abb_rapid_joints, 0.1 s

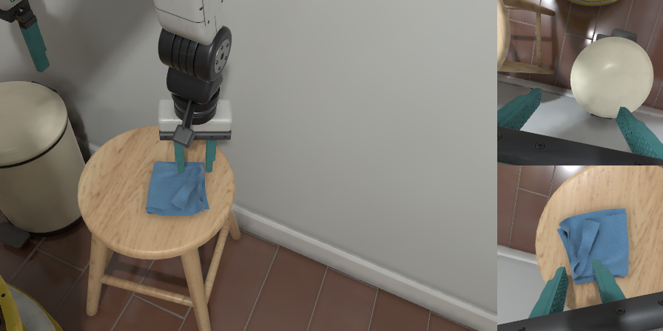R joints 20 80 -4 85 -21 12 -29, 563 -310 506, 0 0 -100, -47 88 0, 38. L joints -10 75 -7 91 -8 15 16, 591 75 578, 0 0 -100, 0 100 0, 110. Camera 175 -505 1114, 57 14 -81, 38 -92 11
T_ROB_R: MoveAbsJ [20.0,80.2,-4.3,84.8,-20.7,12.1,-28.8], vmax, fine, tool0;
T_ROB_R: g_MoveTo 37.8;
T_ROB_L: MoveAbsJ [-9.9,75.2,-7.4,91.3,-7.8,14.8,15.5], vmax, fine, tool0;
T_ROB_L: g_MoveTo 110.0;

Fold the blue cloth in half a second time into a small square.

T_ROB_R: MoveAbsJ [20.5,82.9,-3.5,80.3,-20.7,14.1,-29.2], vmax, fine, tool0;
T_ROB_R: g_MoveTo 45.5;
